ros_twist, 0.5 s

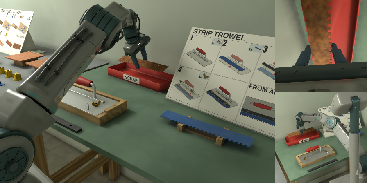R 778 245 86, 42 -1 -91, -91 2 -42, 50. Base. Camera -32 -436 396, 69 60 -40, 66 -75 1

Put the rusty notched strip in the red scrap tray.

twist: {linear: {x: 0.000, y: 0.005, z: -0.070}, angular: {x: 0.00, y: 0.00, z: 0.00}}
gripper: {position: 0.040}
cmd_vel: {linear: {x: 0.000, y: 0.000}, angular: {z: 0.000}}
